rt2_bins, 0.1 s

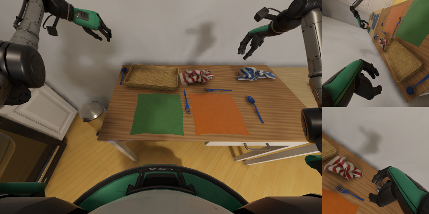R 603 -400 1082, 0 0 -100, 100 -5 0, 31, tips 15 24 124, 24 70 126, 6 70 125, -10 40 66, -21 39 60. L 702 290 1111, 54 -9 -84, 5 100 -8, 26, tips 15 -26 124, 24 -67 126, 6 -68 126, -10 -40 66, -22 -40 59. Base. Head 0 52. Camera 99 0 1360, 57 0 -82, 0 -100 0

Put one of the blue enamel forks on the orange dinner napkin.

0 128 128 119 128 128 127 174 128 128 128 128 128 128 128 128 128 128 128 128 128 128 128 128 128 119 128 128 128 186 128 128 128 128 128 128 128 128 128 128 128 128 128 128 128 128 128 128 128 128
